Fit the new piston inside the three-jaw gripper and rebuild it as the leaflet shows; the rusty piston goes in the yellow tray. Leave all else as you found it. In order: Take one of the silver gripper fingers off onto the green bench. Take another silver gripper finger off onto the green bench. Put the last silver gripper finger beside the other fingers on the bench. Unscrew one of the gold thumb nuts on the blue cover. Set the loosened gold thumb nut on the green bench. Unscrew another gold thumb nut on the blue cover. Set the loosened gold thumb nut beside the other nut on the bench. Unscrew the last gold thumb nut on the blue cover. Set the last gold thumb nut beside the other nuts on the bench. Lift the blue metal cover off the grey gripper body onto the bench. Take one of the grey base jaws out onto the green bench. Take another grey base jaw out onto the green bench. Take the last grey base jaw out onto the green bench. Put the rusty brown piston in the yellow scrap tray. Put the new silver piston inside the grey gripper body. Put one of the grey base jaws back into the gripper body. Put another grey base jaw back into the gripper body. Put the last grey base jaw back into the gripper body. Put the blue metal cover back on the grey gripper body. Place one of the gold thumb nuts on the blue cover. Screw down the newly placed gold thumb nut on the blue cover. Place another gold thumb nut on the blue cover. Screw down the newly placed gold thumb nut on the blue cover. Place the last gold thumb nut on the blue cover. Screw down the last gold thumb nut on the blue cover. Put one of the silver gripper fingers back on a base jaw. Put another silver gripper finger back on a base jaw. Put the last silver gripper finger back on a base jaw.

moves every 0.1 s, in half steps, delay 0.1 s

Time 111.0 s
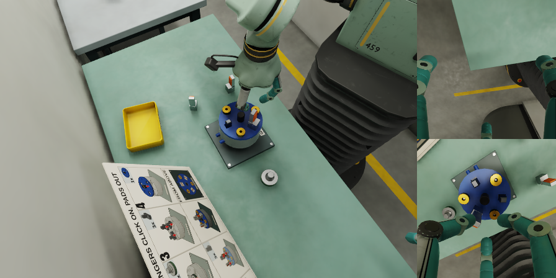C565 R520623331500600501555499584036t500474646i522513646m477513647e493577396 L599619241500600500427500568142t500582647i571459647m429459647e667570252

R505554481 L500496504
R501546496
R502538501
R501524503
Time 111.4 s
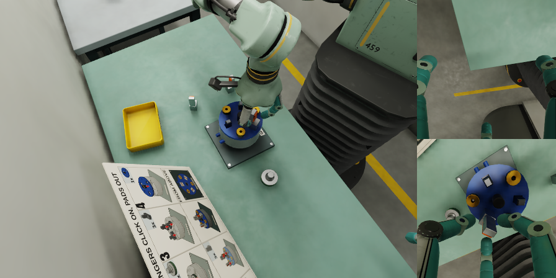C565 R521632327500600500554500584036t500474646i522513646m477513647e493583391 L599619242500600500427500568142t500582647i571459647m429459647e668570252

hold
hold
Rt500505500i495497500m505497500
Rt500511500i490494500m511494500
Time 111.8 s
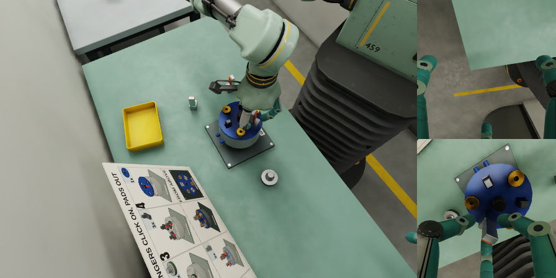C565 R521634327500600500554500584036t500474646i522513646m477513647e493584391 L599619241500600500427500568142t500582647i571459647m429459647e668570252

Rt500511500i490494500m511494500
Rt500509500
Rt500507497i490494495m510494495
Rt500513492i481489487m520489486
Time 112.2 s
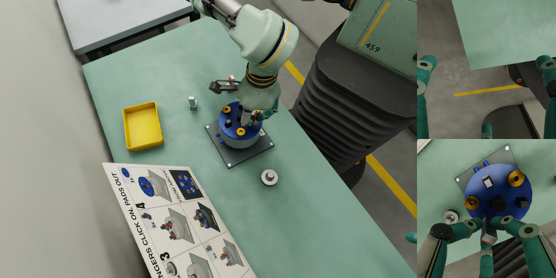C565 R521634327500600500554500584014t500486646i514508647m486508647e493584391 L599619242500600500427500568142t500582647i571459647m429459647e668570252

Rt500520487i472484478m529484477
Rt500520487i472485478
Rt500518489i472487479
Rm528487479
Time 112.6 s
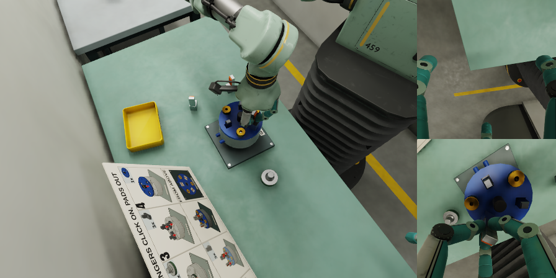C565 R521634327500600500554500584008t500490644i512505645m488505645e493584391 L599619241500600500427500568142t500582647i571459647m429459647e668570252

hold
hold
Rm528488479
hold
R501492503
R500492504
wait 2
R501480503
R501468503i472489480m529488479
R501458503
R501456503
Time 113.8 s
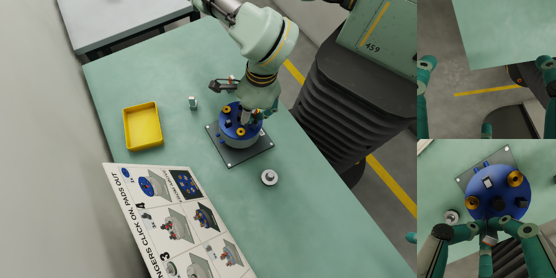C565 R521632327500600500554501584008t500490643i512505645m488505645e493583391 L599619242500600500427500568142t500582647i571459647m429459647e668570252

R498444506
R492434514
R473438543t500516490i471489479m529489479
R455454575
